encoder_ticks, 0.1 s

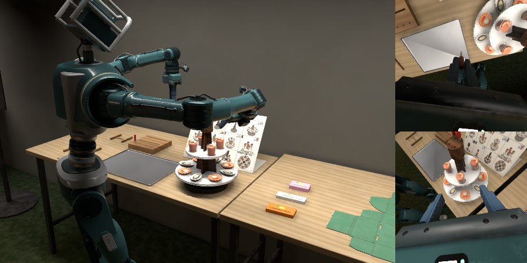R joints 91 55 -93 82 -42 68 106, 521 -199 1108, 0 76 -65, 100 0 0, 75. L joints 93 48 -78 106 96 -104 62, 438 207 1134, 0 1 -100, 5 -100 -1, 11. Torso joints 480. Base. Camera -198 -1381 1543, 41 85 -32, 90 -44 0
3080,2677,985,2975,1573,2827,3251,75,3106,2592,1162,3254,3140,869,2751,11,480,0,0,2048

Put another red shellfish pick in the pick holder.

3082,2677,985,2974,1574,2828,3252,75,3138,2502,1147,3202,3160,873,2807,9,480,0,0,2048
